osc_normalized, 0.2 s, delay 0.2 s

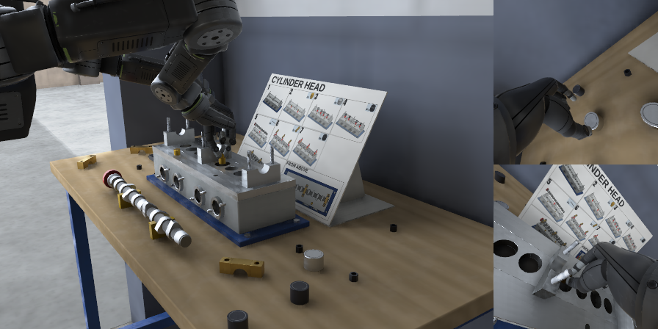R 520 -24 126, 7 -1 -100, 99 -14 7, 0, tips 13 30 104, 14 48 106, 6 37 57, -8 35 50, -18 34 46. L 701 308 74, 0 0 -100, -98 -17 0, 36, tips 12 -6 105, 12 -73 105, 5 -36 62, -8 -33 55, -18 -32 50. Base. Camera 4 -1003 442, 49 82 -30, 85 -52 -3

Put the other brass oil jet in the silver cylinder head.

[-0.032, -0.069, 0.091, -0.001, 0.000, 0.027, 1.00, 0.000, 0.000, 0.000, 0.000, 0.000, 0.000, 0.000, 0.000, 0.000, 0.000, 0.000, 0.000, 0.000, 0.000, 0.000, 0.000, 0.000, 0.000, 0.000, 0.000, 0.000, 0.12, 0.000, 0.000, 0.000, 0.000, 0.000, 0.000, 0.000, 0.000, 0.000, 0.000, 0.000, 0.000, 0.000, 0.000, 0.000, 0.000, 0.000, 0.000]
